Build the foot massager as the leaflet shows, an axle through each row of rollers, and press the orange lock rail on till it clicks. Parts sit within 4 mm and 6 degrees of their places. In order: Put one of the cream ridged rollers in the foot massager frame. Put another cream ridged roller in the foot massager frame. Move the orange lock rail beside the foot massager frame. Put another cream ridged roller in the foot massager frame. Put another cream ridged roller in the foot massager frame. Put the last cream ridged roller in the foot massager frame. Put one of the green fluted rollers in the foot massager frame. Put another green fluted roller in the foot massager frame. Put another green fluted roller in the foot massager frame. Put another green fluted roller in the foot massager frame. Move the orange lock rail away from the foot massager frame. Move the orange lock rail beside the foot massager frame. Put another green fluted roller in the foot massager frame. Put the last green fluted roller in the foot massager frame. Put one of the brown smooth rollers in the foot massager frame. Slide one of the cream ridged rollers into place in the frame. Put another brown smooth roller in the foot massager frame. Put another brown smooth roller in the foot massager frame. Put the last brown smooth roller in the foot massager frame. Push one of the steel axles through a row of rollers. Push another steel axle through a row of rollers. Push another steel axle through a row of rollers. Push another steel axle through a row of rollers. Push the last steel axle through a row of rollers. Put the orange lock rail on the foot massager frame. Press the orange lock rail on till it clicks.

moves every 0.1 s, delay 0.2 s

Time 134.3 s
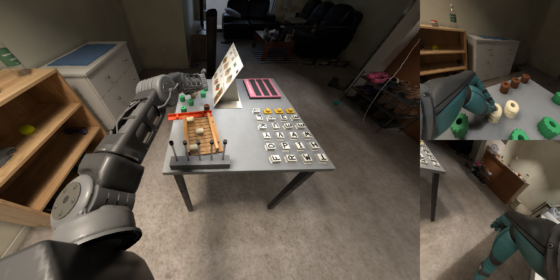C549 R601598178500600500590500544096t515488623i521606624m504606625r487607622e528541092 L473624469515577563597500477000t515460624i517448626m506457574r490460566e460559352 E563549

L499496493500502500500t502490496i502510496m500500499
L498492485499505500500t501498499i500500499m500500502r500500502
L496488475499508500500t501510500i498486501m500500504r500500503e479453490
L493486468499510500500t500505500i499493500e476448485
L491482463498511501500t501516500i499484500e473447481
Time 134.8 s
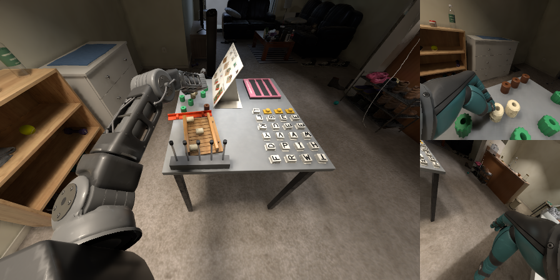C549 R601598178500600500590500544096t515488623i521606624m504606625r487607622e528541092 L472622465517577562596500473000t515459624i517448625m506457572r490460564e455548351 E563549

L491482464498511501500t500513500i499487499e471455479
L494487476499508500500i499489500e472476487
L497496490499503500500e472499498
Le473512505
Le475516506
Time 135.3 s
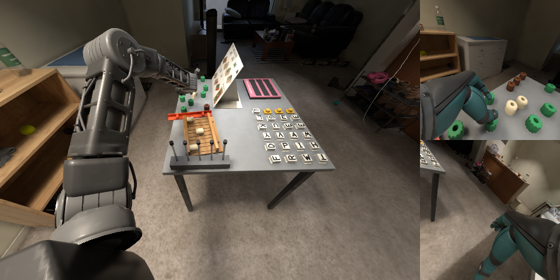C549 R600599178500600500590500544096t515488623i521606624m504606625r487607622e528541092 L469615450527578557591500458018t515476624i515430625m506456574r490460566e444531343 E563549

Le475518505
Le476519504
Le477520504
Le479522503
Le480523503
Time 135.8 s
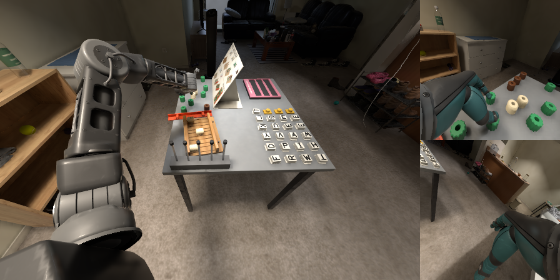C549 R600599178500600500590500544096t515488623i521606624m504606625r487607622e528541092 L469615450526578556590500457020t515478624i515429626m506456574r490460566e428541347 E563549

Le482524503
Le483524502
Le485525502
Le487525501
Le489524501
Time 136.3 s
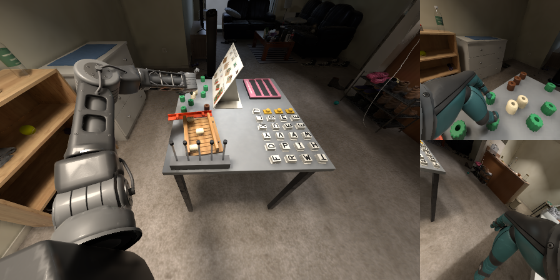C549 R601599178500600500590500544096t515488623i521606624m504606625r487607622e528541092 L469615450526578556590500457020t515478624i515429626m506456574r490460566e421550348 E563549

Le492523501
Le493520500
Le495518500
Lt500505500i500496500e496514500
L501500502i500495500
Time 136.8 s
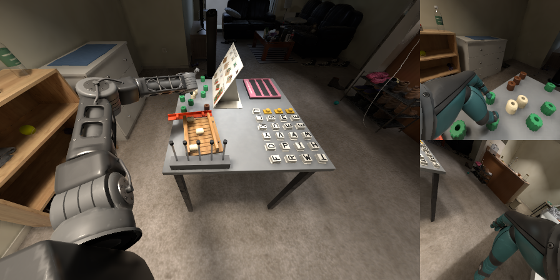C549 R601599178500600500590500544096t515488623i521606624m504606625r487607622e528541092 L469615450527578556590500457020t515478624i515429626m506456574r490460566e415564348 E563549

L503499505501498500500t500505500
L504503515501495500500
L505507526501491499500i500499500e534565508
L507514532501489499500e553564508
L510515534502488500500e568543507
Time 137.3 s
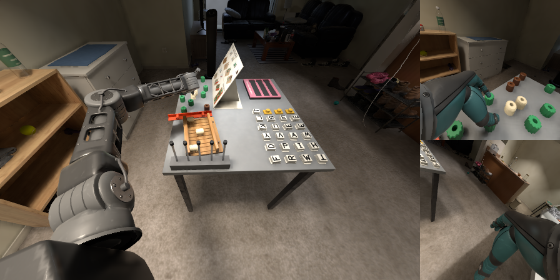C549 R600599178500600500590500544096t515488623i521606624m504606625r487607622e528541092 L470615454524578558592500461028t515483624i515424626m506456574r490460566e421582350 E563549

L509518531502489500500e569523504
L507519523502493500500
L504521514
L500519508
L500517506501499501500
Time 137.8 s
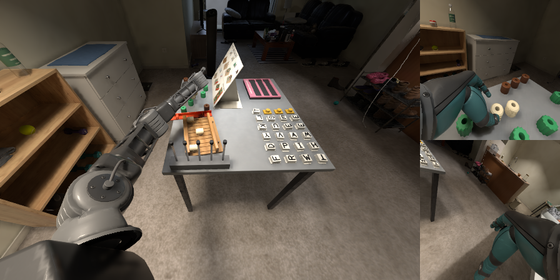C549 R601598178500600500590500544096t515488623i521606624m504606625r487607622e528540092 L474623467516577562597499476028t515483624i515423626m506456574r490460566e447593352 E563549

L501514505
L501511504
L500506502
hold
hold
